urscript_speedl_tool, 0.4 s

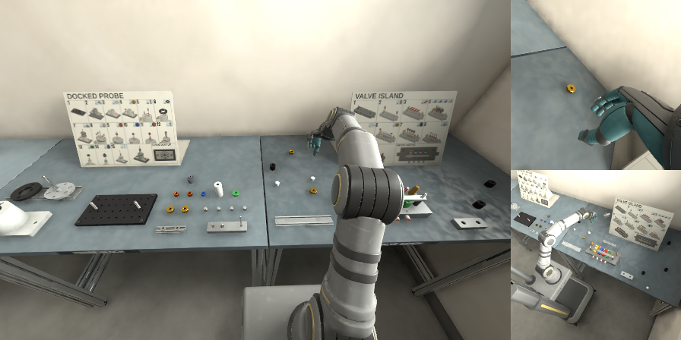R 234 462 599, 0 100 0, -2 0 100, 40, tips 13 13 105, 18 65 106, 4 66 105. Base. Camera 551, 0 69 72, 100 0 0

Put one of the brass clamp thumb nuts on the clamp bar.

speedl(in_tool([0.121, 0.141, 0.049, 0.00, 0.00, 0.00]), a=5)
rq_move(129)
set_thumb([0.000, 0.000, 0.000])
set_index([0.000, 0.000, 0.000])
set_middle([0.000, 0.000, 0.000])
set_base([0.000, 0.000, 0.000])
